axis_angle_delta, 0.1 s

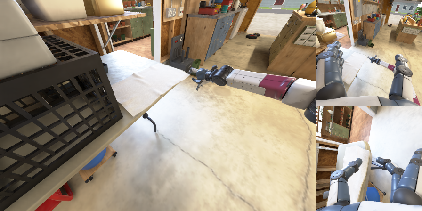R 949 -311 758, 85 24 -47, -26 -59 -76, 34, tips 0 -27 145, 23 102 130, 0 25 147, -23 101 131. L 477 -59 1360, 89 -41 -21, -42 -91 0, 126, tips 0 76 145, 23 -74 147, 0 -74 147, -23 -74 147. Head -7 46. Camera 346 -10 1126, 69 -9 -72, -12 -99 0

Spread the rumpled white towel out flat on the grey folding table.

right position: 1.2 0.4 -0.5; rotation: -0.87 0.48 0.10 0.1; gripper: 3.4; thumb: 0.0 0.0 0.0; index: 0.0 0.1 -0.1; middle: 0.0 0.1 0.0; ring: 0.0 0.2 -0.2
left position: 0.1 0.0 0.0; rotation: -0.49 0.53 -0.69 0.1; index: 0.0 0.0 0.0; middle: 0.0 0.0 0.0; ring: 0.0 0.0 0.0
head: 0.1 0.0
